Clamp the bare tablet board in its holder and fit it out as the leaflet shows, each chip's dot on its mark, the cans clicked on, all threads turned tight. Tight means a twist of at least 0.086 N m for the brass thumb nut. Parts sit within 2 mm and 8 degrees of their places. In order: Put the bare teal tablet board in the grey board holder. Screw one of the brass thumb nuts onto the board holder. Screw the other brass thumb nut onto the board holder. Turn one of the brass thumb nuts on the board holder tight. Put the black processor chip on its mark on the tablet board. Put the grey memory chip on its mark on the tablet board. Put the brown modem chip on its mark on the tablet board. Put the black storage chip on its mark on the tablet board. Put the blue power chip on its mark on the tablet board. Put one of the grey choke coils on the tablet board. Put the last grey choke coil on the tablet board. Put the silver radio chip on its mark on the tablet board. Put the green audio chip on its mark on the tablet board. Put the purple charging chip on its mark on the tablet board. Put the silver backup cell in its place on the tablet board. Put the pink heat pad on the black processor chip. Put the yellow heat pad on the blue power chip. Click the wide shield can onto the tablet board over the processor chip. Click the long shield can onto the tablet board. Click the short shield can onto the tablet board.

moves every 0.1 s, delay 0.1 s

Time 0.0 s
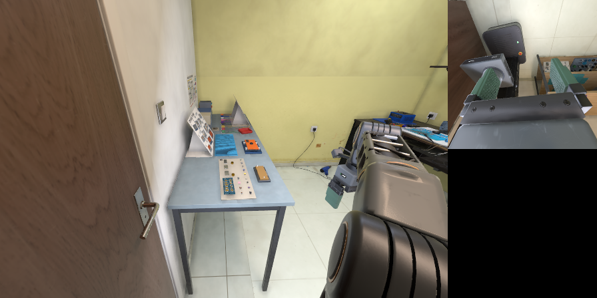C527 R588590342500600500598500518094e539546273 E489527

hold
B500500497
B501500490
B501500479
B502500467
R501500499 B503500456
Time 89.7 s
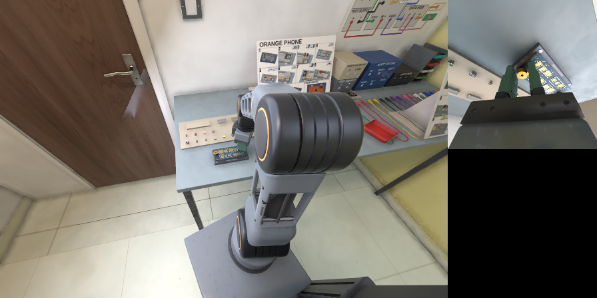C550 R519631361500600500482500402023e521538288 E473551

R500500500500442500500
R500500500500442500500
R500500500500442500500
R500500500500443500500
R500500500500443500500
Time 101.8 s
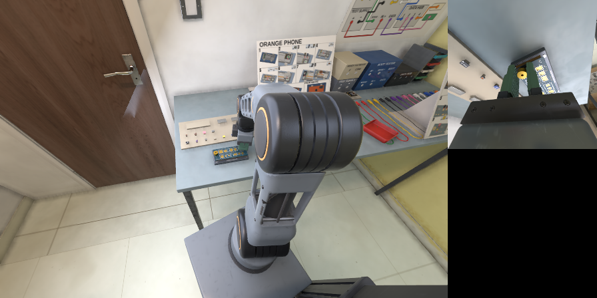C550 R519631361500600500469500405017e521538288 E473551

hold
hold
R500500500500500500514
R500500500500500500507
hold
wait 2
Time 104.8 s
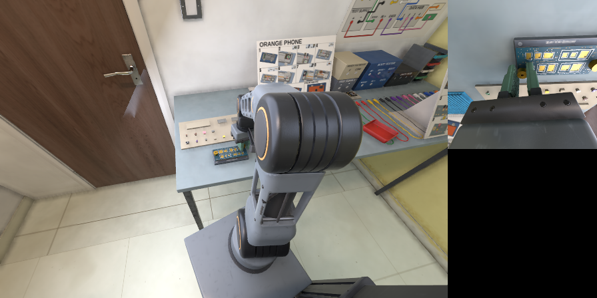C550 R519631361500600500406500466017e521538288 E473551

hold
hold
R500500500500486500500
R500500500500463500500
R500500500500445500500
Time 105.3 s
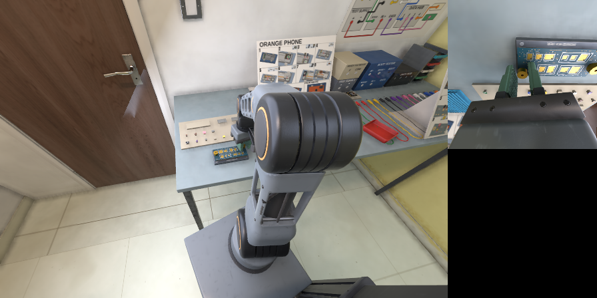C550 R519631361500600500416500445023e521538288 E473551

R500500500500439500500
R500499500500438500500
R500499500500438500500
R500500500500439500500
R500500500500439500500
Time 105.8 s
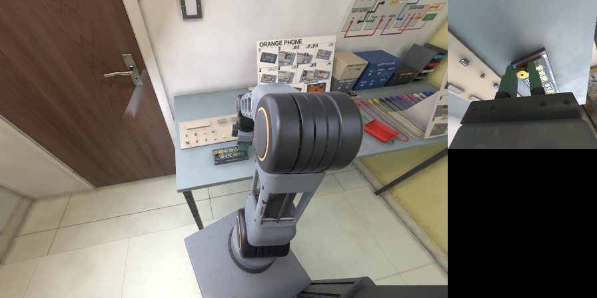C550 R519631361500600500512500401023e521538288 E473551

R500500500500438500500
R500500500500438500500
R500500500500438500500
R500500500500438500500
R500500500500438500500
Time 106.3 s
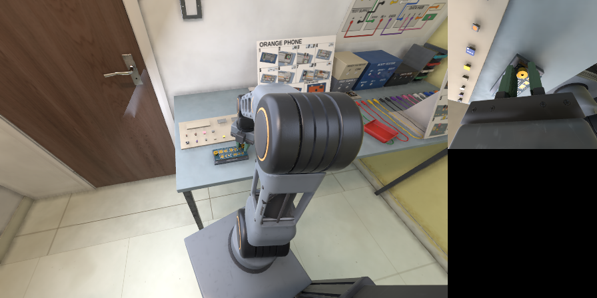C550 R519631361500600500594500467023e521538288 E473551

R500500500500438500500
R500500500500439499500
R500500500500439499500
R500500500500438500500
R501500500500438500500
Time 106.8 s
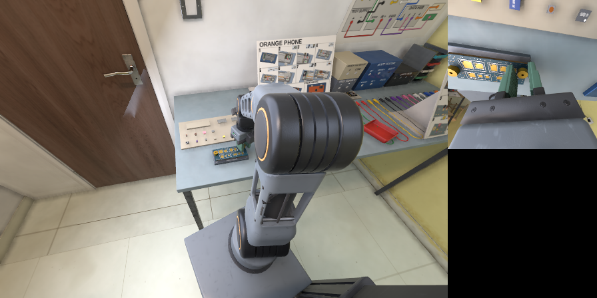C550 R519631361500600500571500571023e521538288 E473551

R501500500500439500500
R500500500500438500500
R499500500500438500500
R500500500500438499500
R500500500500452499488
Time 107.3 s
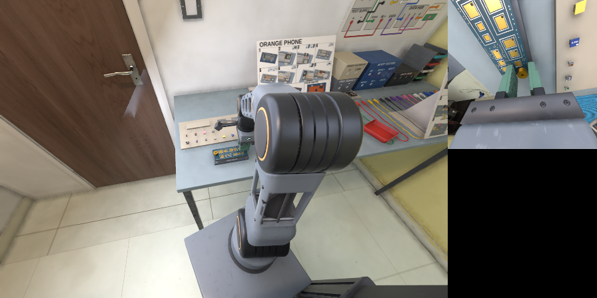C550 R519631361500600500459500591023e521538288 E473551

R500500500500475500500
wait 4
R500500500500500500493
hold
hold
R500500500500525500500
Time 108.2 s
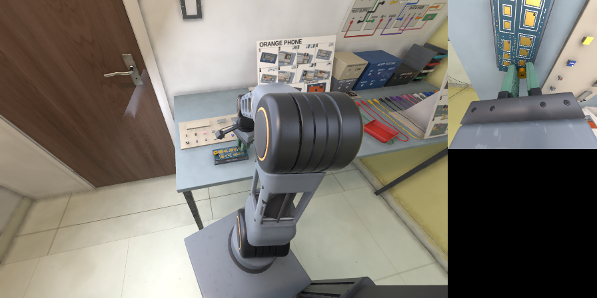C550 R519631361500600500448500586017e521538288 E473551

R500500500500550500500
R500500500500561500500
R500500500500561500500
R500500500500562500500
R500500500500562500500
